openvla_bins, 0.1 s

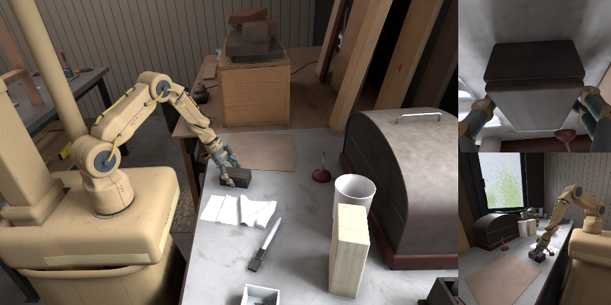R 22 83 1008, 53 78 34, 30 -54 78, 68, tips 0 -43 122, 10 39 123, -10 39 123. Camera 644, -9 -84 -54

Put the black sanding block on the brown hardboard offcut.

128 128 128 128 128 128 143 128 129 128 128 127 128 128 127 128
